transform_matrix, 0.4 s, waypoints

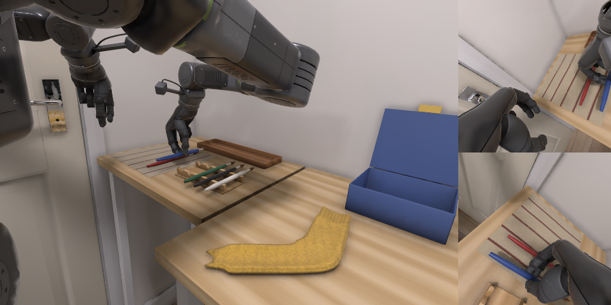R 489 -314 45, -24 -16 -96, 78 56 -29, 8, tips 15 34 124, 24 56 126, 7 58 126, -9 41 61, -21 39 55. L 433 -127 154, 0 0 -100, -100 -5 0, 38, tips 15 -21 124, 24 -73 125, 6 -73 125, -10 -40 66, -21 -39 60. Base. Camera -242 -285 273, 93 -22 -30, -22 -97 3
right matrix: -0.580 0.778 -0.241 0.489 0.814 0.559 -0.158 -0.314 0.012 -0.288 -0.958 0.045; gripper: 0.008; thumb: 0.015 0.034 0.124; index: 0.024 0.056 0.126; middle: 0.007 0.058 0.126; ring: -0.009 0.041 0.061; little: -0.021 0.039 0.055
left matrix: 0.054 -0.999 0.000 0.433 -0.999 -0.054 0.000 -0.127 0.000 0.000 -1.000 0.154; gripper: 0.038; thumb: 0.015 -0.021 0.124; index: 0.024 -0.073 0.125; middle: 0.006 -0.073 0.125; ring: -0.010 -0.040 0.066; little: -0.021 -0.039 0.060
base: 0.000 0.000 0.000

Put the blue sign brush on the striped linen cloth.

right matrix: -0.557 0.723 -0.409 0.544 0.830 0.485 -0.275 -0.280 -0.001 -0.493 -0.870 0.043; gripper: 0.000; thumb: 0.015 0.040 0.123; index: 0.024 0.053 0.126; middle: 0.006 0.056 0.125; ring: -0.010 0.041 0.061; little: -0.021 0.039 0.056
left matrix: 0.054 -0.999 0.000 0.432 -0.999 -0.054 -0.001 -0.126 0.001 0.000 -1.000 0.154; gripper: 0.037; thumb: 0.015 -0.020 0.124; little: -0.021 -0.039 0.059
base: 0.000 0.000 0.001
